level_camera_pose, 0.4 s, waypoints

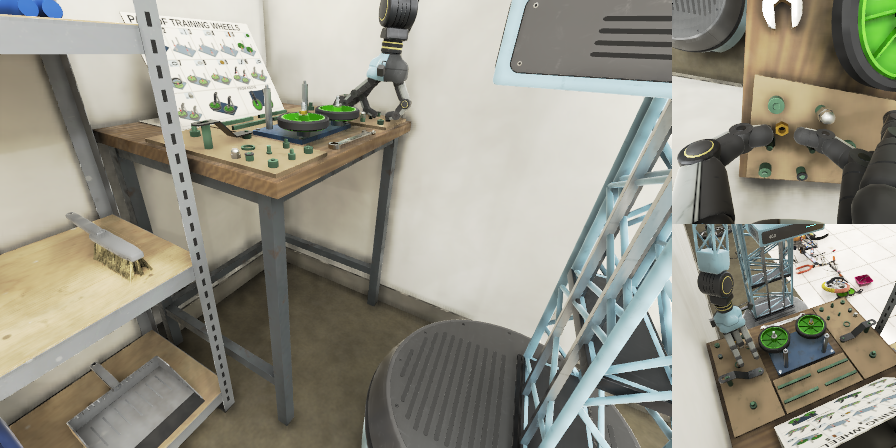R 145 190 1028, -6 100 3, -91 -7 40, 25, tips 0 -25 158, 30 124 157, 0 22 160, -30 123 158. Base. Camera 1012, 2 49 87, 100 -3 0
R536547507494600503409493540025t500500500i500500500m500500500r500500500 B500500500

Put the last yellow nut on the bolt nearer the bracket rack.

R536550507494600503409493540025i500501500r500503498
